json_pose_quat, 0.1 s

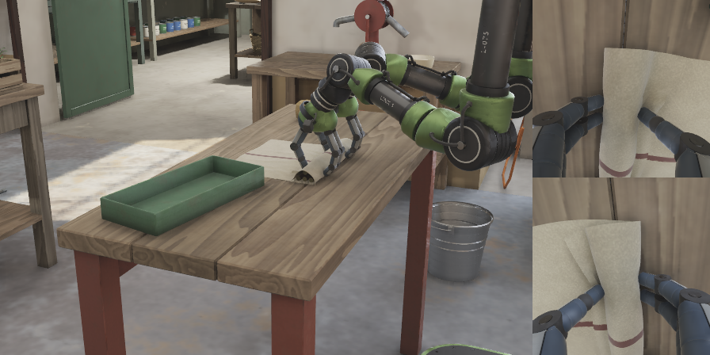R 464 -71 20, 0 0 -100, -100 0 0, 40, tips 0 -29 145, 12 28 146, -12 29 146. L 463 77 20, 0 0 -100, 100 0 0, 40, tips 0 28 145, 12 -29 147, -12 -29 146. Base. Camera -87 1468 511, 41 -85 -33, -90 -44 -1
{"right": {"position": [0.464, -0.071, 0.020], "rotation": [0.001, -0.708, 0.706, -0.001], "gripper": 0.040, "thumb": [0.000, -0.029, 0.145], "index": [0.012, 0.028, 0.146], "middle": [-0.012, 0.029, 0.146]}, "left": {"position": [0.463, 0.077, 0.020], "rotation": [0.000, 0.706, 0.708, 0.000], "gripper": 0.040, "thumb": [0.000, 0.028, 0.145], "index": [0.012, -0.029, 0.147], "middle": [-0.012, -0.029, 0.146]}, "base": [0.000, 0.000, 0.000]}

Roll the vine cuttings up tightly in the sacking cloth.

{"right": {"position": [0.465, -0.071, 0.020], "rotation": [-0.014, -0.708, 0.706, 0.013], "gripper": 0.025, "thumb": [0.000, -0.024, 0.144], "index": [0.012, 0.024, 0.145], "middle": [-0.012, 0.024, 0.145]}, "left": {"position": [0.464, 0.077, 0.021], "rotation": [-0.014, 0.706, 0.708, -0.014], "gripper": 0.025, "thumb": [0.000, 0.023, 0.144], "index": [0.012, -0.025, 0.145], "middle": [-0.012, -0.026, 0.146]}}
